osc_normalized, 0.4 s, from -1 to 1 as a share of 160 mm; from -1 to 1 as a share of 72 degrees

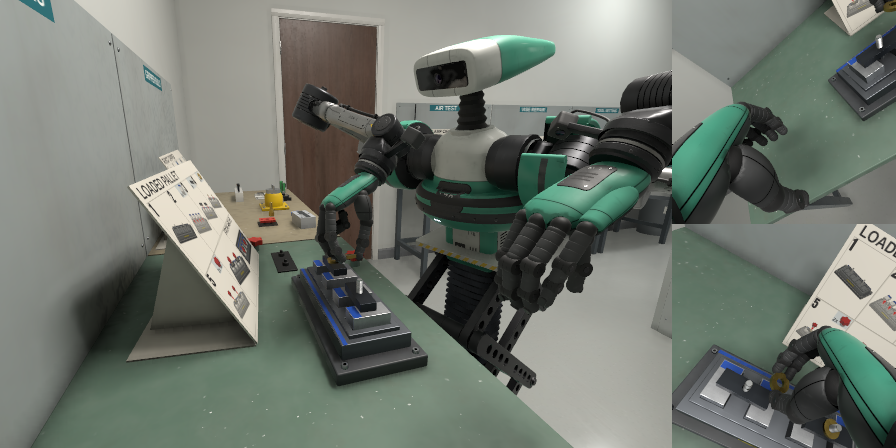R 486 68 139, 8 24 -97, 95 -31 0, 17, tips 15 31 124, 24 63 125, 6 63 125, -10 43 56, -22 42 51. L 440 346 171, 0 0 -100, -94 35 0, 72, tips 15 -3 125, 21 -90 125, 4 -91 126, -13 -91 122, -28 -92 108. Base. Camera 825 486 335, -58 -77 -26, -80 60 0

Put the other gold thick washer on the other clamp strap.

[0.020, 0.145, -0.092, 0.003, 0.000, -0.011, 0.94, 0.000, 0.000, 0.000, 0.000, 0.000, 0.000, 0.000, 0.000, 0.000, 0.000, 0.000, 0.000, 0.000, 0.000, 0.000, 0.000, 0.000, 0.000, 0.000, 0.000, 0.000, -0.50, 0.000, 0.000, 0.000, 0.000, 0.000, 0.000, 0.000, 0.000, 0.000, 0.000, 0.000, 0.000, 0.000, 0.000, 0.000, 0.000, 0.000, 0.000]
